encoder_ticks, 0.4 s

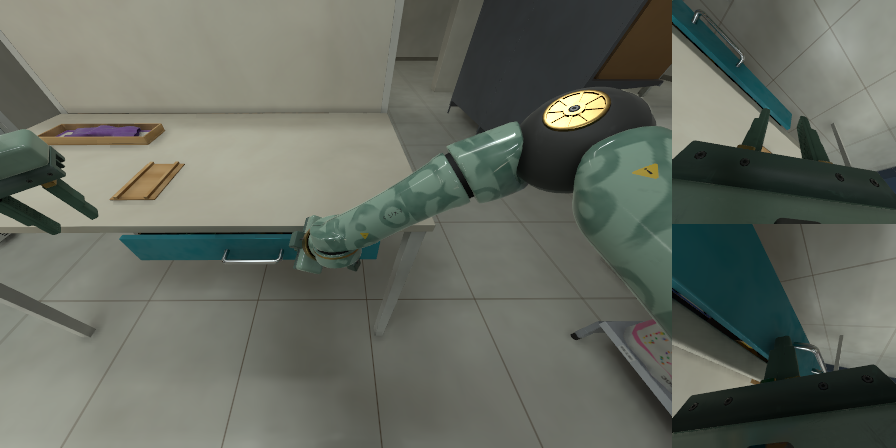R joints 121 1 -130 98 -151 41 40, 580 88 754, 52 43 -74, -85 21 -47, 0. L joints 132 80 -94 113 -125 121 27, 485 411 948, 17 0 -99, -57 82 -10, 39. Torso joints 159. Base. Head 0 46. Camera 234 0 1191, 70 0 -72, 0 -100 0
3430,2058,573,3165,335,2516,2506,0,3551,2958,974,3336,622,3426,2359,39,159,0,0,2048,2048,2568

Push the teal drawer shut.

3413,2063,585,3136,355,2507,2467,0,3549,2958,973,3336,622,3423,2361,39,160,0,0,2048,2048,2568
